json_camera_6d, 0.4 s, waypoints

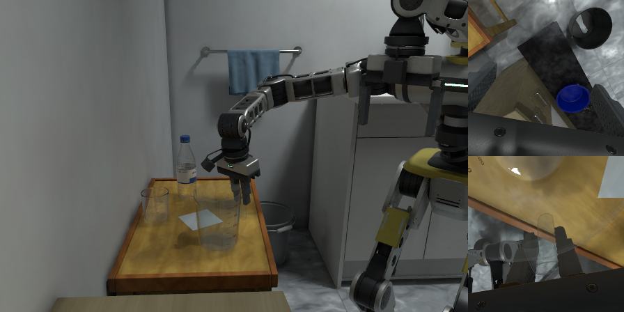R 22 113 1029, 13 90 42, -72 -21 66, 22. L 294 -60 700, 0 95 31, 74 21 -64, 110. Camera 539, 0 -95 -31
{"right": {"position": [0.022, 0.113, 1.029], "rotation": [-0.681, 0.389, -0.621, -0.721, -0.210, 0.660], "gripper": 0.022}, "left": {"position": [0.294, -0.060, 0.700], "rotation": [0.676, -0.230, 0.700, 0.737, 0.209, -0.643], "gripper": 0.110}}

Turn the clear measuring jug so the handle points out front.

{"right": {"position": [0.037, 0.119, 1.008], "rotation": [-0.860, 0.318, -0.398, -0.485, -0.267, 0.833], "gripper": 0.000}, "left": {"position": [0.294, -0.060, 0.700], "rotation": [0.676, -0.230, 0.700, 0.737, 0.209, -0.643], "gripper": 0.110}}
